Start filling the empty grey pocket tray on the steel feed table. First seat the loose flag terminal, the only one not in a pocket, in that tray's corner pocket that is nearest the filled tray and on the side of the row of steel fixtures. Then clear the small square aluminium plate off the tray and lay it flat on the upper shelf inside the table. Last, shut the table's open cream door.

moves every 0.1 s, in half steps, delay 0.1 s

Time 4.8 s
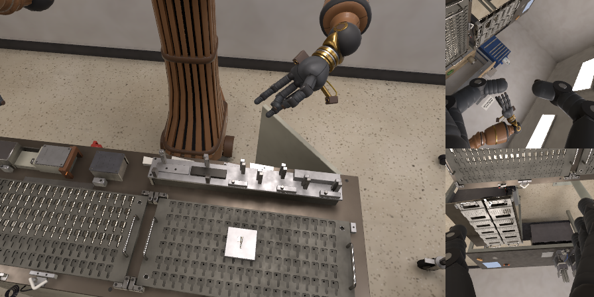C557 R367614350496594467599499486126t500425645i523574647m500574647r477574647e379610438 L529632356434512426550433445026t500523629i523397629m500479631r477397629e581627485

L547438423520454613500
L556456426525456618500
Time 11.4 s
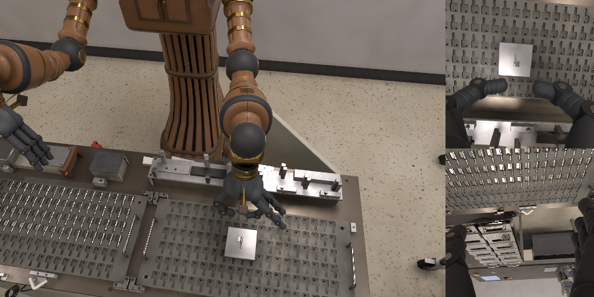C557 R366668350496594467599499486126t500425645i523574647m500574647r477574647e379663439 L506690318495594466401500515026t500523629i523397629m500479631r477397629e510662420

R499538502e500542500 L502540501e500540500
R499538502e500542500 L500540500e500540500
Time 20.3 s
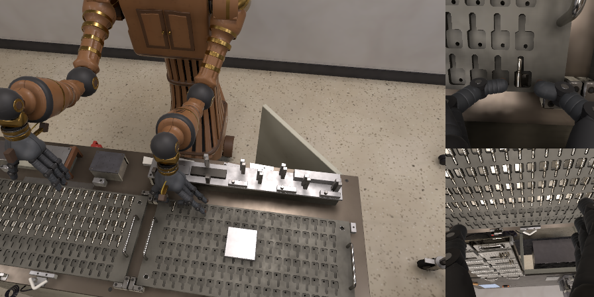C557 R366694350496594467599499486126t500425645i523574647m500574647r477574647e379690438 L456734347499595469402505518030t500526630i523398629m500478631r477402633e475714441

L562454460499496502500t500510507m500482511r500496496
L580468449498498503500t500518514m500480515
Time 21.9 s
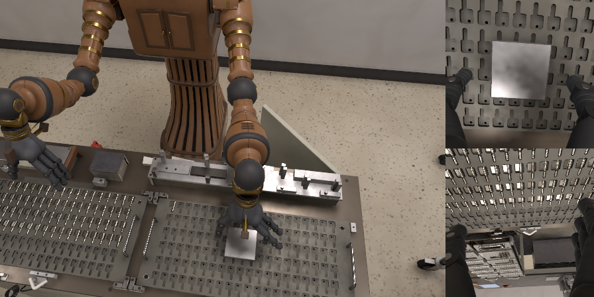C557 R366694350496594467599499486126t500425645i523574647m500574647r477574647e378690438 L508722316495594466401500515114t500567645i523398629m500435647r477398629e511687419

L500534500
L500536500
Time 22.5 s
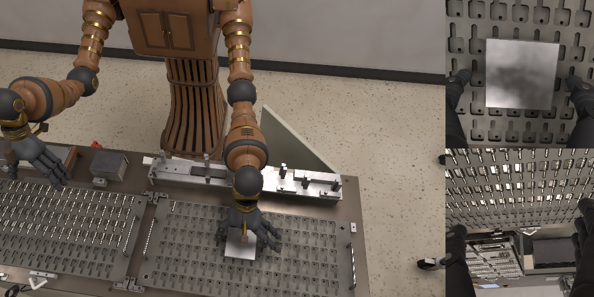C557 R366694350496594467599499486126t500425645i523574647m500574647r477574647e379690438 L508730316495594466401500515114t500567645i523398629m500435647r477398629e511690420

L500504500
hold
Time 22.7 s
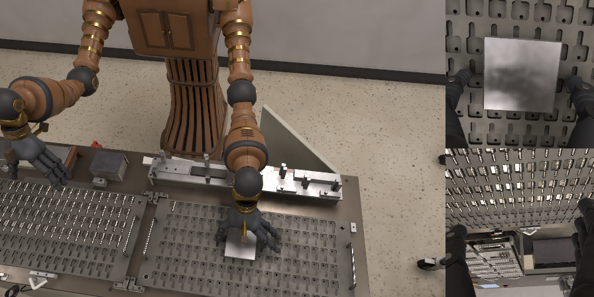C557 R366694350496594466599499486126t500425645i523574647m500574647r477574647e379690438 L508732316495594466401500515115t500567645i523398629m500435647r477398629e511691421

Lt500496500m500504500
Lt500488500m500512500
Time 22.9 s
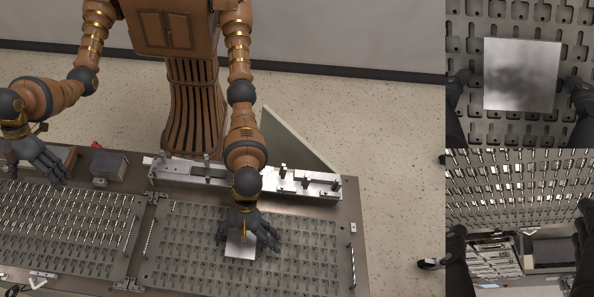C557 R366694350496594466599499486126t500425645i523574647m500574647r477574647e379690438 L508732316495594466401501515115t500567645i523398629m500434647r477398629e511691421

hold
Lt500491499m500513500
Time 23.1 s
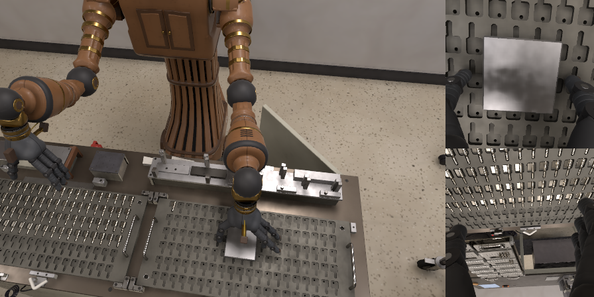C557 R366694350496594467599499486126t500425645i523574647m500574647r477574647e379690438 L508732316496594466401501515110t500564646i523398629m500436646r477398629e511691421

Lt500503500
Lt500496502i500501501m500513501r500502502
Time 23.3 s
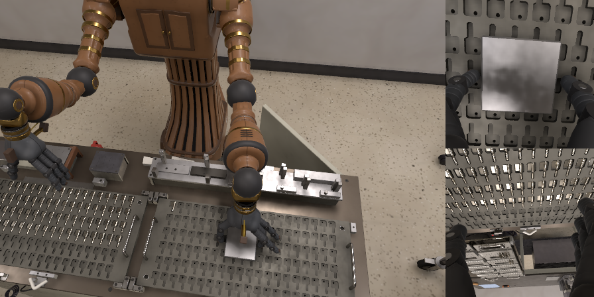C557 R366694350496594467599499486126t500425645i523574647m500574647r477574647e379690438 L508732316495594466401500515098t500560645i523398629m500445646r477398629e511691421

Lt500484503i500504504m500527500r500505504
Lt500475502i500507506m500538497r500506505
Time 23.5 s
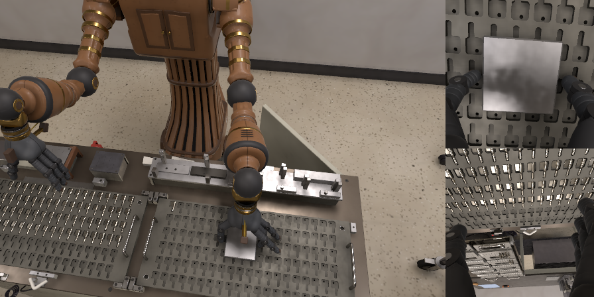C557 R366694350496594467599499486126t500425645i523574647m500574647r477574647e379690438 L508732316495594466401500515097t500562645i523398629m500447646r477398629e511691420

L497500501i500507506m500537496r500506505
L497492501t500471499i500507505m500541493r500506505
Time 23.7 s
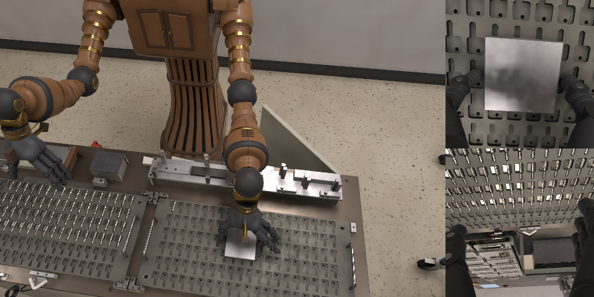C557 R366694350496594467599499486126t500425645i523574647m500574647r477574647e379690438 L509732316495594466401500515096t500561646i523401632m500447647r477401632e511691420

L499480502i500507505m500542493r500507505
L498460503r500507504
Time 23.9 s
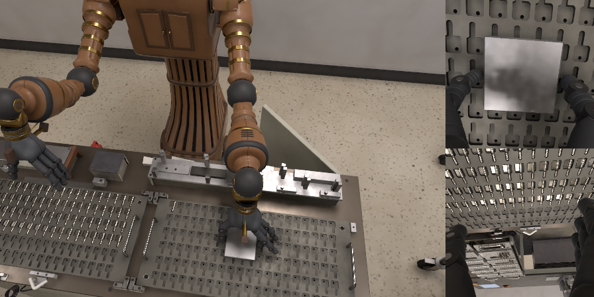C557 R366694350496594467599499486126t500425645i523574647m500574647r477574647e379690438 L508731316495594466401500515084t500556646i523407637m500455647r477405636e511690420

L501440505t500471497i500507504m500535493r500507504
L503424515r500507504
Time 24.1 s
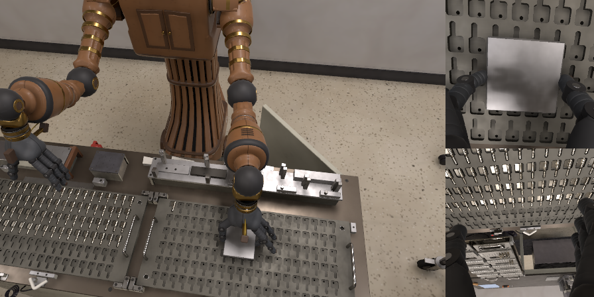C557 R366694350496594467599499486126t500425645i523574647m500574647r477574647e379690438 L508729316495594466401500515083t500556646i523409638m500455647r477409638e511690420

L503422523i500505503r500507504
L503450515t500474498i500506503m500537492r500507504
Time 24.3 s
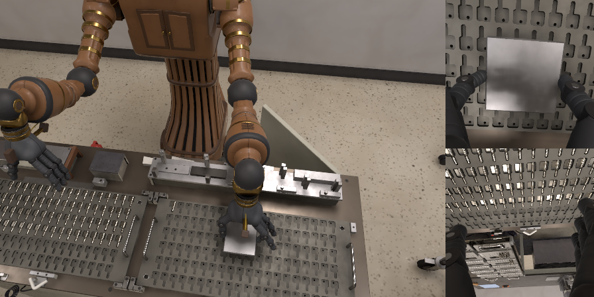C557 R366694350496594467599499486126t500425645i523574647m500574647r477574647e379690438 L509721317495594466401500515083t500555646i523413641m500454647r477413640e512689420

L500482504t500475498m500537492r500506503
Lt500476499m500535493r500505503
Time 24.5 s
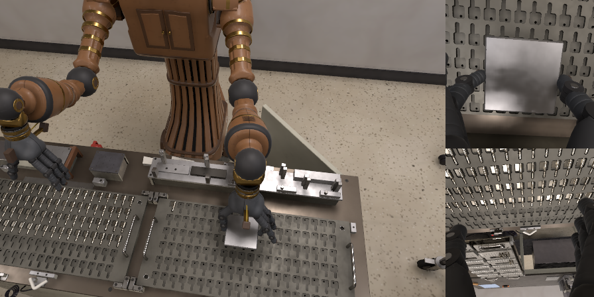C557 R366694350496594467599499486126t500425645i523574647m500574647r477574647e379690438 L509715319495594466401500515083t500554645i523416642m500453647r477417642e512689420

Lt500477499i500504502m500533494
L501494505t500479499m500531494
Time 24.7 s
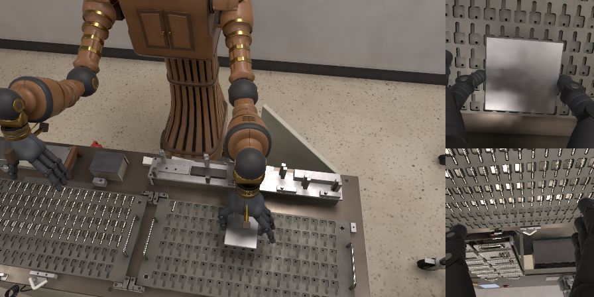C557 R366694350496594467599499486126t500425645i523574647m500574647r477574647e379690438 L509715319495594466401500515083t500554645i523419644m500453647r477421645e512689420

L511478525495502501500i500503501m500531495
L520464546489504503500t500475499m500537493
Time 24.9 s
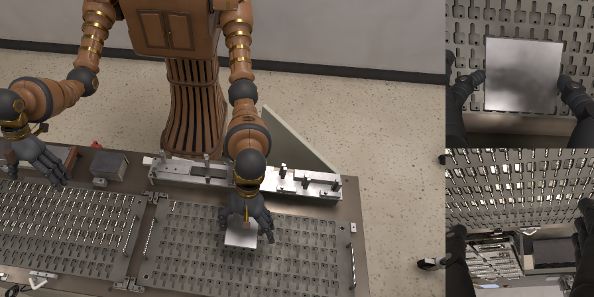C557 R366694350496594467599499486126t500425645i523574647m500574647r477574647e379690438 L509715320495594466401500515084t500554645i523421645m500453647r477422645e512689420

L527456562486506504500m500539492
L529452570485506503500t500474499
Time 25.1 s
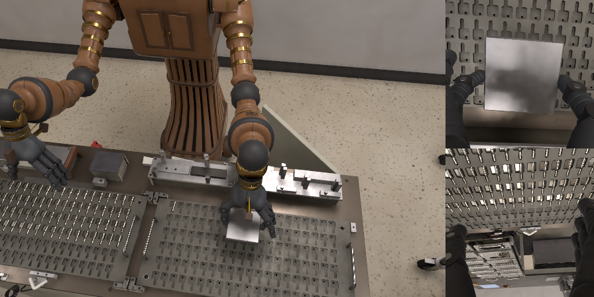C557 R366695350496594467599499486126t500425645i523574647m500574647r477574647e379690438 L512710326493592461401500517084t500554645i523423645m500453647r477422645e518699425

L530450580484506504500t500474498
L531450591484506504500
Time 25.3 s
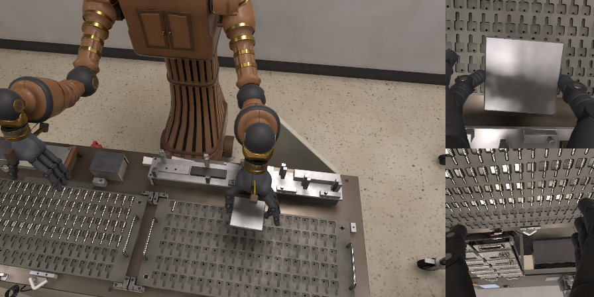C557 R367694350496594467599499486126t500425645i523574647m500574647r477574647e378690438 L514706331492590457402500518084t500554645i523423645m500453647r477422645e521702427

L527456601486506504500
L522466607488506505500
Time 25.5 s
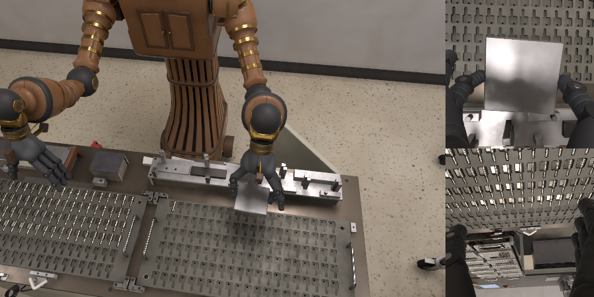C557 R366694350496594467599499486126t500425645i523574647m500574647r477574647e378690438 L517701341490587451402500520083t500554645i523423645m500453647r477422645e529708432

L513482609490504501500
L506496610494502499500
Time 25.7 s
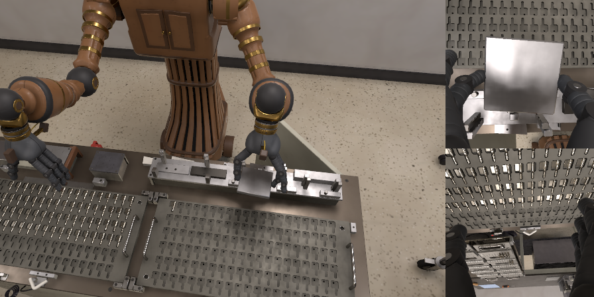C557 R366694350496594467599499486126t500425645i523574647m500574647r477574647e378690438 L520697352487584447403500522083t500554645i523422645m500453647r477422645e539712439

L499510610498500499500
L496524608501498498500
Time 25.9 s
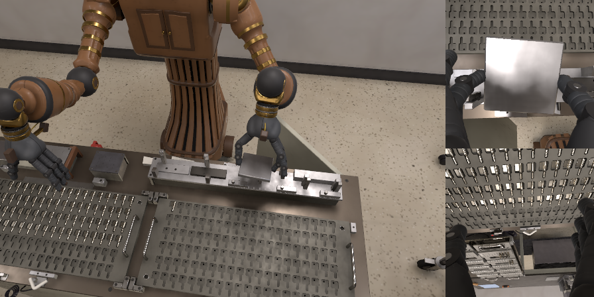C557 R366694350496594467599499486126t500425645i523574647m500574647r477574647e378690438 L520697366488582444403501523083t500554645i523422645m500453647r477422645e554715452

L492538602505496496500
L491550596506496494500
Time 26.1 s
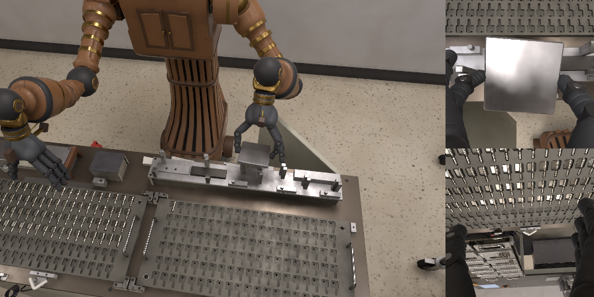C557 R366694350496594467599499486126t500425645i523574647m500574647r477574647e378690438 L520699375489582444402502522083t500554645i523422645m500453647r477422645e559715456

L491564587506494494500
L494574579508492493500
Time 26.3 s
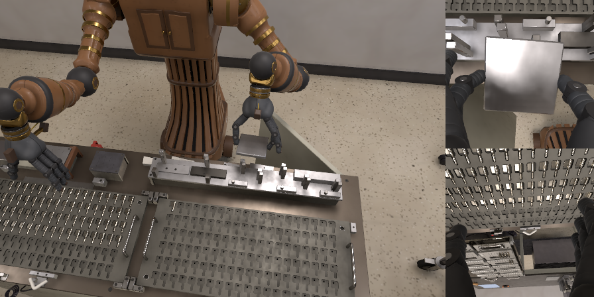C557 R366694350496594467599499486126t500425645i523574647m500574647r477574647e378690438 L519707388493583445402505520083t500554645i523422645m500453647r477422645e568715469

L497582570508492493500
L498590559507492492500
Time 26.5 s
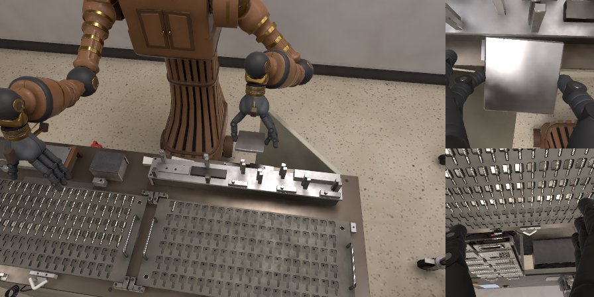C557 R366694350496594467599499486126t500425645i523574647m500574647r477574647e378690438 L518715396497585447402507516083t500554645i523422645m500453647r477422645e570717477

L500596548506490494500
L499600541504490493500
